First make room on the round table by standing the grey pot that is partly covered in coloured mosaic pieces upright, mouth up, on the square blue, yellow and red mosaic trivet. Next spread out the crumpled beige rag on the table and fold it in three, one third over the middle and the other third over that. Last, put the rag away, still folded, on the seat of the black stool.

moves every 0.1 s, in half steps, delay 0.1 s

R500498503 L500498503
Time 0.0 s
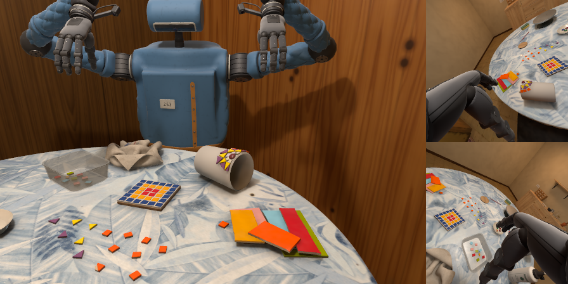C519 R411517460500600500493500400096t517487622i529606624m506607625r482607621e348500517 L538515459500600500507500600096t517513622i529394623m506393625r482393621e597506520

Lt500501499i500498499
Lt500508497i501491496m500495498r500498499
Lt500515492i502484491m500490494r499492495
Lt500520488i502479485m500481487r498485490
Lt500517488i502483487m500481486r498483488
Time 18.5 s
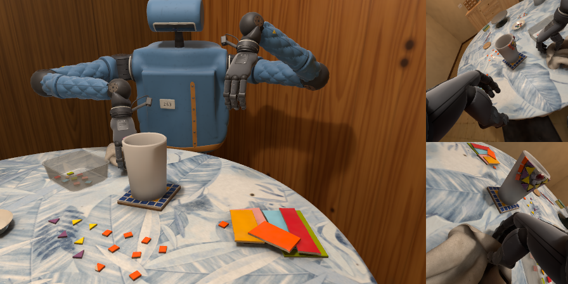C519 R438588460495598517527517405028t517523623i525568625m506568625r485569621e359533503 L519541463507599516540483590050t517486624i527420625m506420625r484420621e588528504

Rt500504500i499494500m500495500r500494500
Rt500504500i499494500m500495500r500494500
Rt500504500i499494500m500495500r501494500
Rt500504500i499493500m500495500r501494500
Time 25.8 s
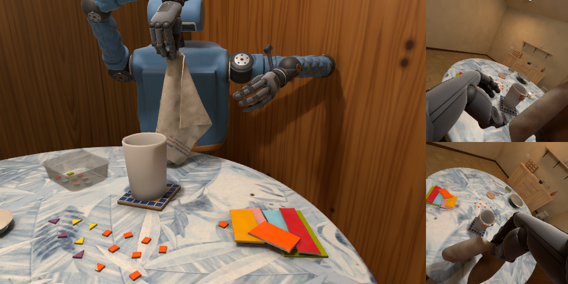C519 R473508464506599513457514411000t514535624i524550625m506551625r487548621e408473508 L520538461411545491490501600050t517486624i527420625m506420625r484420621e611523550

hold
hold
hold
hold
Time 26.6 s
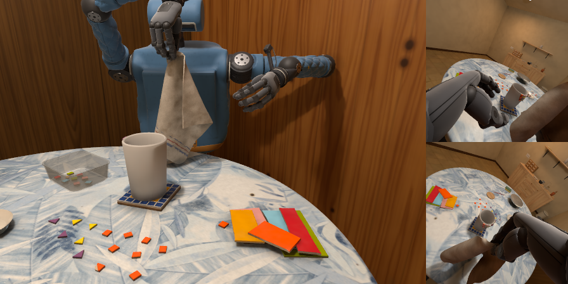C519 R473508464506599513457514411000t514535624i524550625m506551625r487548621e408473508 L520538461411545491490501600050t517486624i527420625m506420625r484420621e611523550

hold
hold
hold
hold
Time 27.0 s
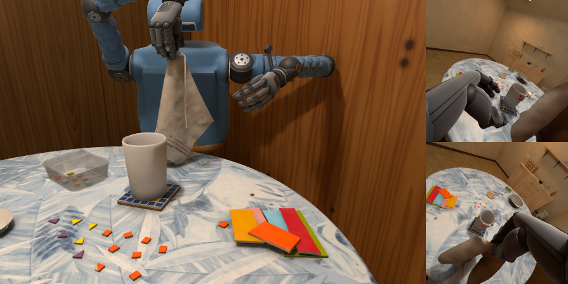C519 R473508464506599513457514411000t514535624i524550625m506551625r487548621e408473508 L520538461411545491490501600050t517486624i527420625m506420625r484420621e611523550

hold
hold
hold
hold
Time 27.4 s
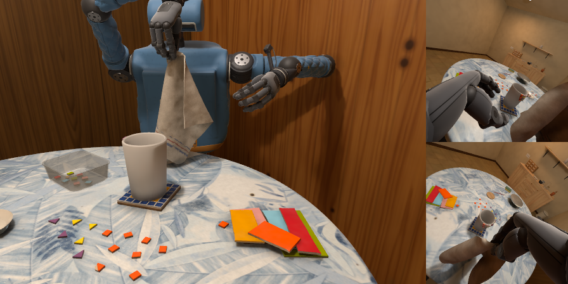C519 R473508464506599513457514411000t514535624i524550625m506551625r487548621e408473508 L520538461411545491490501600050t517486624i527420625m506420625r484420621e611523550

hold
hold
hold
hold
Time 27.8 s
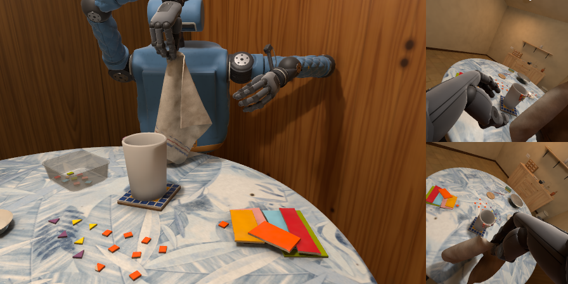C519 R473508464506599513457514411000t514535624i524550625m506551625r487548621e408473508 L520538461411545491490501600050t517486624i527420625m506420625r484420621e611523550

hold
hold
hold
hold
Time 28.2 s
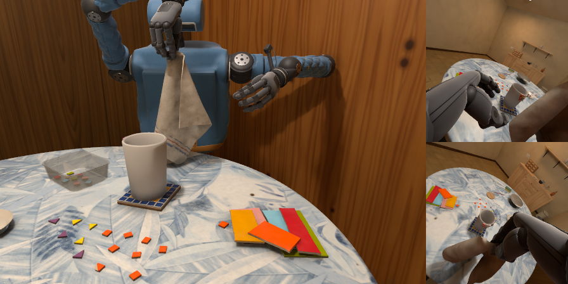C519 R473508464506599513457514411000t514535624i524550625m506551625r487548621e408473508 L520538461411545491490501600050t517486624i527420625m506420625r484420621e611523550

hold
hold
hold
hold
